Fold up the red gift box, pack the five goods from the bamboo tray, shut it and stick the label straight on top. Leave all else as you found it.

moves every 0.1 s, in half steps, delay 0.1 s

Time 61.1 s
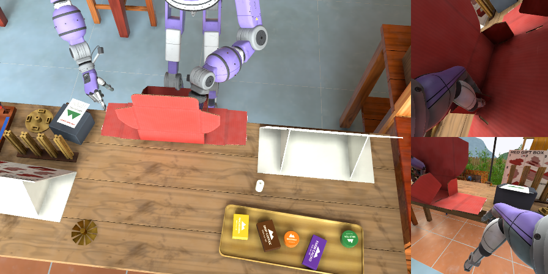C561 R397844486549585480491482402071t515488623i515605624m506544574r490540566e359755569 L484828439521595478571501571000t515463624i517451625m507454559r490457556e543790519

R512472495
R508452495502502502500
R514444495503502506500
R526444496499500510500e515524557
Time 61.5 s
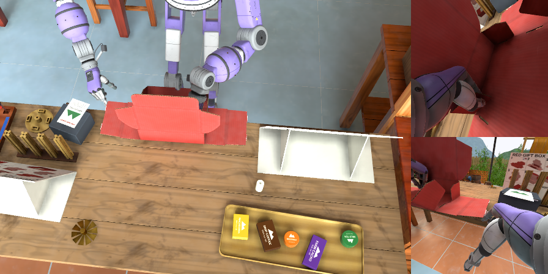C561 R400837485547586480491482402071t515488623i514605624m506544574r490540566e359757573 L484828439521595478571501571000t515463624i517451625m507454559r490457556e543790519

R534446493497500516500e525540552
R543448490496504520500i502501500e538558547 Le506500503
R555450489492506527500e554576539
R563454486487506529500i503501500e567586530
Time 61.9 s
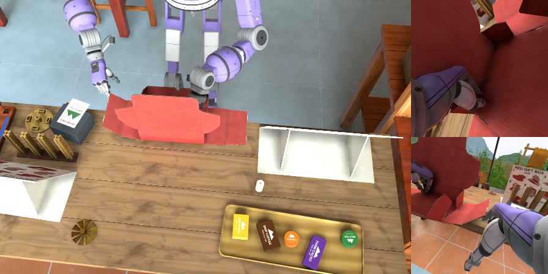C561 R407825484535591477491479403072t515488623i514605624m506544574r490540566e365765585 L484828439521595479571501571000t515463624i517451625m507454559r490457556e543790518

R567464484480506526500
R567474484476506522500
R565484486472506519500
R553492489475504514500
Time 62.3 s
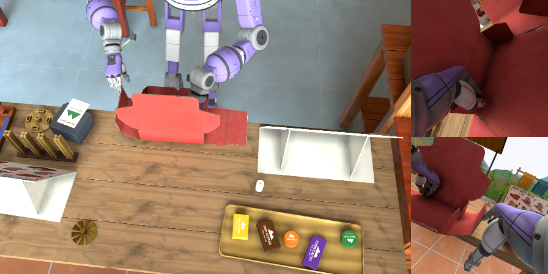C561 R419818481516591461491462408072t516488623i516606624m506544574r490540566e381783591 L484828439521595479571501571000t515463624i517451625m507454559r490457556e543789518

R531498491487500507500
hold
hold
Ri501499501
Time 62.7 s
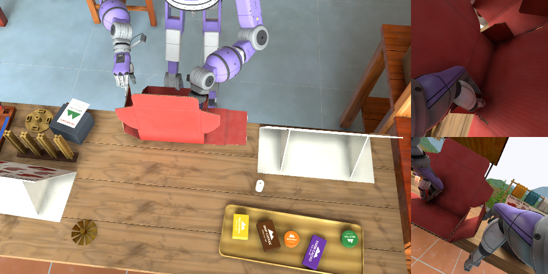C561 R424817480511588453492454412072t516488623i515607623m506544574r490540566e392790594 L484828439521595479571501571000t515463624i517451625m507454559r490457556e544789518

hold
R510502499498502498500i501498501
R534500503488512495500
R555498505479520492500
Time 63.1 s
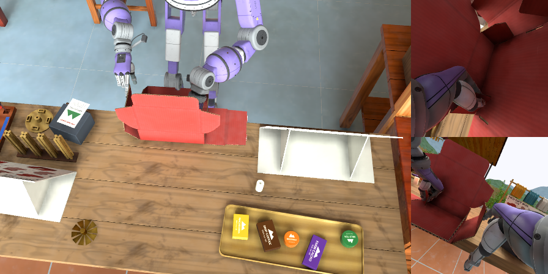C561 R426817480512586451489452413072t516488623i515607623m506544574r490540566e394791594 L484828439521595478571501571000t515463624i517451625m507454559r490457556e544789518

R560496503479526494500i501497501
R556498497484524495500e647520525
R547496484488512501500e576512497
R535494469494496505500e503512472
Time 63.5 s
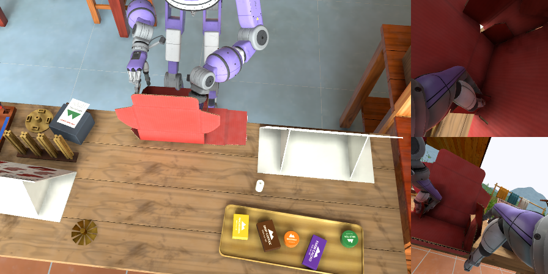C561 R438815480506578438473441424071t516488623i515605624m506544574r490540566e424798602 L485828439521595478571501571000t515463624i517451625m507454559r490457556e544789518

R525492460505482508500e439514441
R520492454513474513500e405510420
R519494448516472517500e407504404
R521498444516474519500e425496398
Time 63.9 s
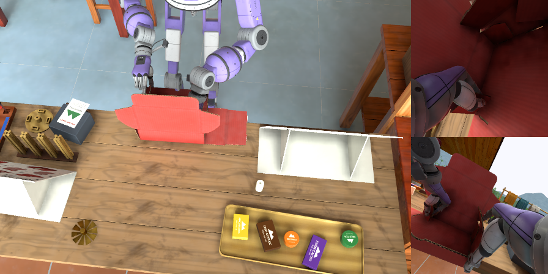C561 R443813472507581442489443419073t515486622i515605624m506544574r490540566e416801591 L484828439521595479571501571000t515463624i517451625m507454559r490457556e543789518

R519506448518476518500t500503501e441492401
R518510456522476518500e453488406
R515514471527478512500t500505502e458482417
R512518479531482507500
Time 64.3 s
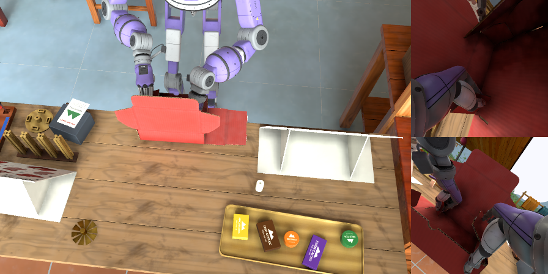C561 R447814463505589455510455411075t515484622i515605624m506544574r490540566e403799570 L485828439521595479571501571000t515463624i517451625m507454560r490457556e543789518

R509520483535488505500t501507502
R505520484537494505500i501498500
R501522486537500505500t501507502i501497500
R499524486539504505500i500497501
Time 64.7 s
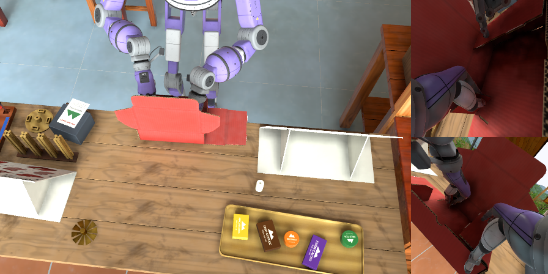C561 R448817461504598478518478404073t514486622i516604624m506544574r490540566e398796555 L485828439521595479571500571000t515463624i517451625m507454560r490457556e543789518

R497526486537510505500t501507503i500496501
R493524487531514505500t501509503i499494502
R487520491520510504500i499494502
R484516499512500501500t501511503i499493502
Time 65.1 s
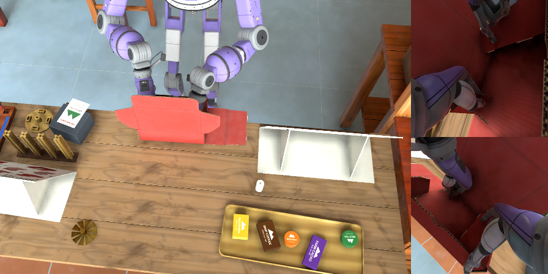C561 R447821461500600501512501401073t516485622i517602625m506544574r490540566e403794544 L485828439521595479571501571000t515463624i517451625m507454559r490457556e543789518

R478514506504484500500
R472514506498470500500t497508502i499493501
R466512499492466499500t496507502
R465508493490470497500t495506502i498495501
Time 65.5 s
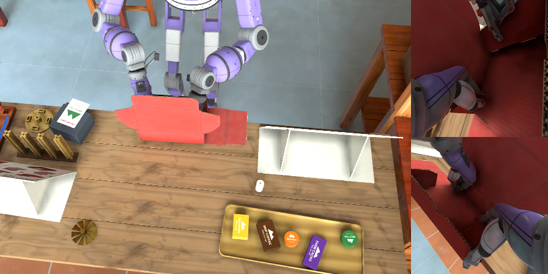C561 R442822462499600502526502404064t517492624i516598626m506544574r490540566e398792545 L485828439521595479571500571000t514463624i517451625m507454560r490457556e543789518

R479506494t496503501i498496501 L504532504
R490506495500496500500t496501500
Rt498500500
Rt498499500
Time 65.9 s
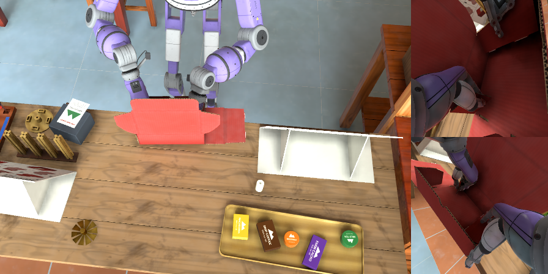C561 R439822462500600498537498407063t515492624i515597626m506544574r490540566e392790547 L485828439521595479571500571000t514463624i517451625m507454559r490457556e543789518

Rt498499499
Rt498499499i499497500
Rt498499499
Rt499498499i499498500m500499501
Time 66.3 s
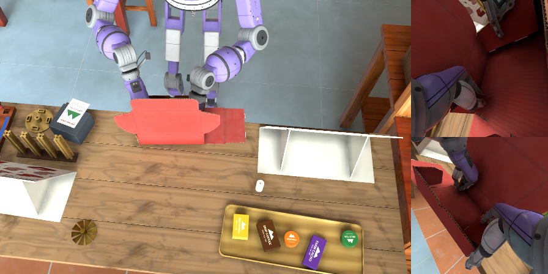C561 R439822462500600498537498407065t514490623i515597626m506544574r490540566e392790547 L485828439521595479571500571000t514463624i517451625m507454559r490457556e543789518

hold
Rt501499500
Ri499497501
hold
Rt501499500m500500501
hold
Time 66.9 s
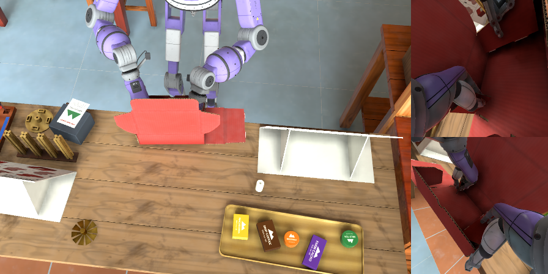C561 R439822462500600498537498407067t514488623i515597626m506543574r490540566e392790547 L485828439521595479571500571000t514463624i517451625m507454559r490457556e543789518

Ri499498500m499501501
hold
Ri499499500
Ri499499500
hold
hold
Ri499499500
Rm501501502
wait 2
Rm500500501
Ri500499500
R491508495500496500500
R483508489498484500500
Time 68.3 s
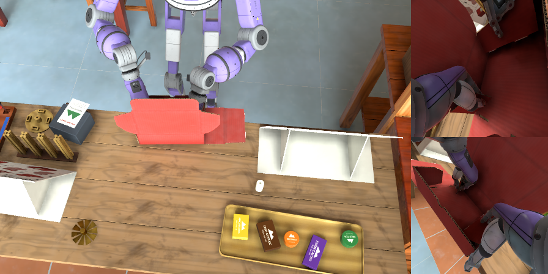C561 R439822462500600498537498407068t515487623i516598626m506544574r490540566e392790547 L485828439521595479571500571000t514463624i517451625m507454559r490457556e543789518

R476508484496476500500i499498500
R472510482496474500500
R475512486498480500500
R483514491i498497501
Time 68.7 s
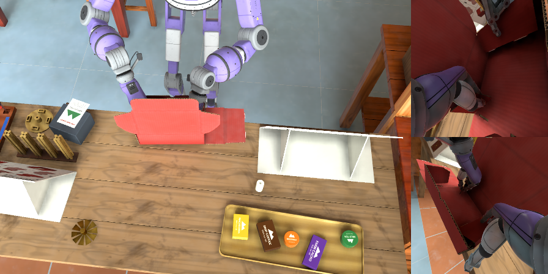C561 R436822459500600494553495415068t515487623i516597625m506544573r490540566e388786546 L485828439521595479571500571000t514463624i517451625m507454559r490457556e544789518

Rm500500504
Ri498496501
R491514495504502500500
Rm499500504
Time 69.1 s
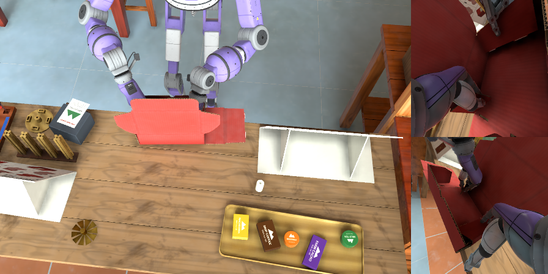C561 R436822459500600493555494417068t515487623i516597626m506543573r490540566e387785546 L485828439521595479571500571000t514463624i517451625m507454559r490457556e543789518

hold
R491516495502498500500t500510502i498494501m500501502
R489516489500488502500t500511502i499496500
R488516483496478502500i499497499m500501501
